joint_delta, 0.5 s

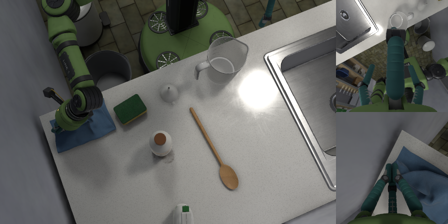R joints 44 82 -47 85 44 -89 -56, 405 -679 957, -1 -64 -77, -85 41 -33, 3. L joints 143 -12 -108 36 145 -115 53, 409 -61 1323, 0 0 -100, 0 -100 0, 102. Torso joints 728. Camera 711 -426 2055, -20 8 -98, 39 92 0

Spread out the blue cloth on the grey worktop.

R523428509382472380622497 L500499500498500499499500
